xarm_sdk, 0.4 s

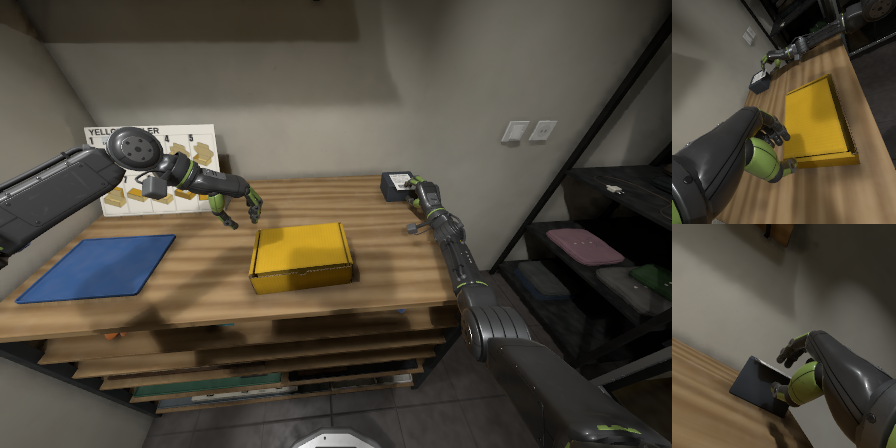R 792 -260 77, 87 21 -44, 44 5 90, 31, tips 15 24 124, 24 69 126, 6 70 125, -10 40 66, -21 39 60. L 509 213 174, 4 -8 -100, -48 87 -9, 28, tips 15 -25 124, 21 -68 125, 4 -68 125, -13 -69 122, -28 -71 109. Base. Head 0 40. Camera 109 1 502, 76 0 -64, 0 -100 0
right.set_servo_cartesian([792.2, -260.0, 76.9, 116.1, -3.0, 102.3])
right.set_gripper_position(273)
right.move_thumb(15.3, 23.9, 124.2)
right.move_index(23.9, 69.5, 125.6)
right.move_middle(6.2, 69.9, 125.4)
right.move_ring(-10.0, 40.2, 65.9)
right.move_little(-20.9, 39.2, 59.7)
left.set_servo_cartesian([509.5, 212.7, 174.0, -174.9, 0.1, -151.3])
left.set_gripper_position(248)
left.move_thumb(15.2, -24.9, 124.0)
left.move_index(21.2, -67.9, 125.2)
left.move_middle(3.8, -67.9, 125.1)
left.move_ring(-12.7, -68.6, 121.9)
left.move_little(-27.8, -71.3, 109.2)
base.move(0.0, 0.0, 0.0)
head.move(-0.1, 39.9)

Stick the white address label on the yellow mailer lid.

right.set_servo_cartesian([811.7, -257.9, 77.4, 116.2, -2.9, 102.3])
right.set_gripper_position(274)
right.move_thumb(15.4, 23.6, 124.2)
right.move_index(24.0, 69.7, 125.7)
right.move_middle(6.0, 70.3, 125.5)
right.move_little(-20.6, 39.2, 59.9)
left.set_servo_cartesian([509.1, 212.6, 174.3, -174.9, 0.1, -151.3])
left.move_thumb(15.3, -24.8, 123.9)
left.move_index(21.2, -68.0, 125.2)
left.move_middle(3.8, -67.1, 125.1)
left.move_ring(-12.7, -68.5, 122.0)
left.move_little(-27.8, -71.1, 109.2)
base.move(0.1, 0.1, 0.0)
